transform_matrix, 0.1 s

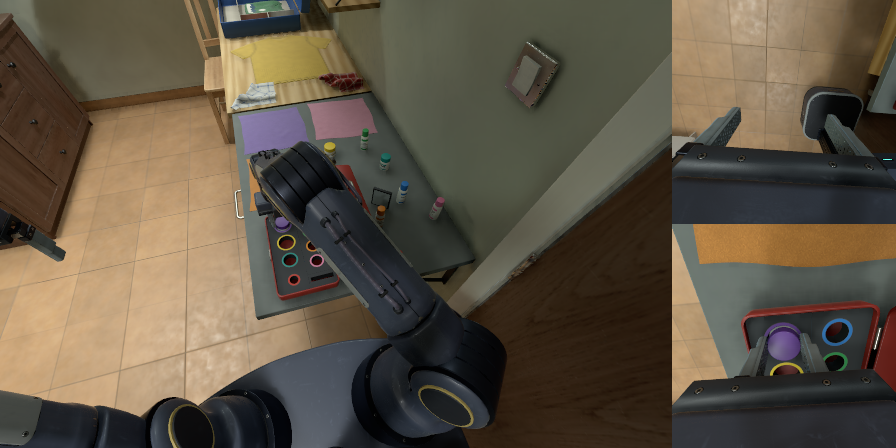R 569 6 827, 0 0 -100, 1 -100 0, 40. L 419 460 1073, 0 0 -100, 0 -100 0, 110. Base. Head -15 55. Camera 43 -17 1533, 55 -15 -82, -26 -97 0
right matrix: 1.000 0.005 0.003 0.569 0.005 -1.000 0.005 0.006 0.003 -0.005 -1.000 0.827; gripper: 0.040
left matrix: 1.000 0.000 -0.002 0.419 0.000 -1.000 -0.002 0.460 -0.002 0.002 -1.000 1.073; gripper: 0.110
base: 0.000 0.000 0.000
head: -0.264 0.961

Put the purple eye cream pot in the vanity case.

right matrix: 1.000 0.006 0.003 0.568 0.006 -1.000 0.004 0.005 0.003 -0.004 -1.000 0.828; gripper: 0.054
left matrix: 1.000 0.000 -0.001 0.419 0.000 -1.000 -0.001 0.460 -0.001 0.001 -1.000 1.073
